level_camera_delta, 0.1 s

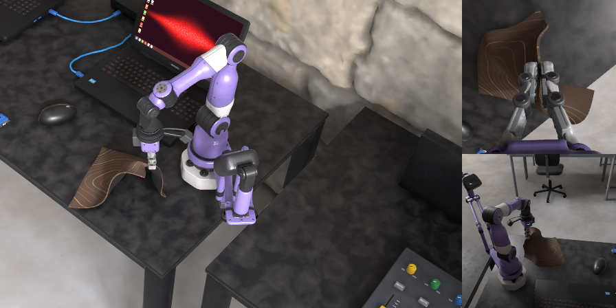R -40 1345 1198, 8 99 6, 3 6 -100, 3. Camera 2234, 9 73 68, 99 -12 0

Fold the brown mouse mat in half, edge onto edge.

R496500499500505500498
